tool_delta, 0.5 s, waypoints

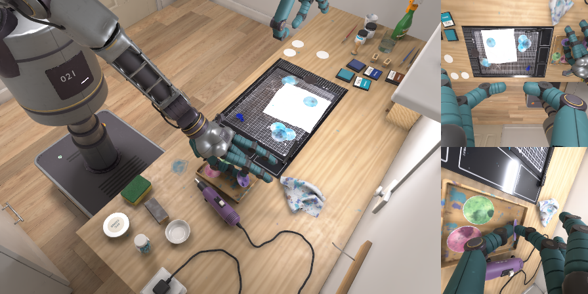R 69 928 558, 58 79 -20, 74 -62 -25, 0, tips 0 -15 231, 37 125 232, 0 11 233, -37 125 232. L 226 575 877, 0 100 0, -63 0 -78, 40, tips 0 35 208, 37 -163 207, 0 -32 210, -37 -162 209. Camera 976, 0 81 58, 100 0 0

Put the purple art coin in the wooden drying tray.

R499495489500499501503t500496500i500500500m500503500r500500500 L500500500500500500499t500499500i500499499m500500500r500497497
